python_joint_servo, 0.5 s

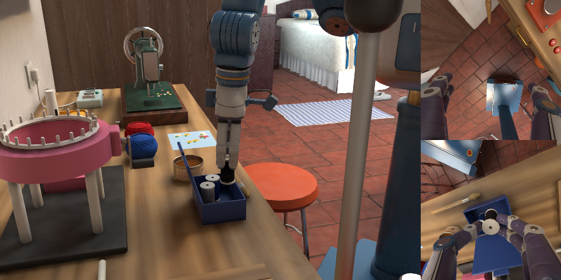R joints 142 14 104 -23 -37 -17, 529 -303 113, 1 -6 -100, 89 46 -2, 21, tips 0 -21 145, 12 18 146, -12 17 147. L joints 131 0 64 0 -66 90, 659 225 204, 0 0 -100, 0 -100 0, 126, tips 0 75 145, 12 -74 147, -12 -74 147. Torso joints 678. Camera 1126 38 424, -78 -50 -37, -53 85 -2
right.servo_j([2.478, 0.236, 1.818, -0.401, -0.650, -0.303])
right.gripper.move(0.021)
right.move_thumb(0.000, -0.021, 0.145)
right.move_index(0.012, 0.018, 0.146)
right.move_middle(-0.012, 0.017, 0.147)
left.servo_j([2.286, 0.000, 1.123, 0.000, -1.147, 1.571])
left.gripper.move(0.126)
left.move_thumb(0.000, 0.075, 0.145)
left.move_index(0.012, -0.074, 0.147)
left.move_middle(-0.012, -0.074, 0.147)
torso.move(0.678)

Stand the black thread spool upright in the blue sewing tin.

right.servo_j([2.451, 0.238, 1.815, -0.409, -0.627, -0.297])
right.gripper.move(0.006)
right.move_thumb(0.000, -0.016, 0.144)
right.move_index(0.012, 0.014, 0.146)
right.move_middle(-0.012, 0.011, 0.145)
